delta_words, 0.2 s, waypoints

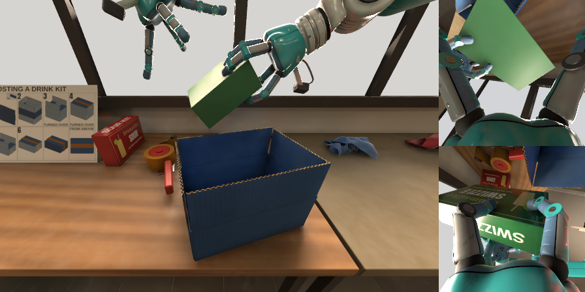R 37 36 336, -82 54 17, -45 -44 -78, 74, tips 0 -41 122, 41 0 122, 0 46 123, -45 0 123. L -64 -16 375, 56 82 13, -80 57 -18, 126, tips 0 105 99, 104 0 100, 0 -102 103, -103 0 102. Base. Head -16 30. Camera 345, 0 50 86, 100 0 0

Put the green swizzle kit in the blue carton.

R right 1 up 2 tipaway 1 tipleft 1 close 15t500533487i455500478m498452480r548500479 L right 15 down 18 away 1 tipaway 0t500501499i502500498m500497495r498500496 B500500500 E504503
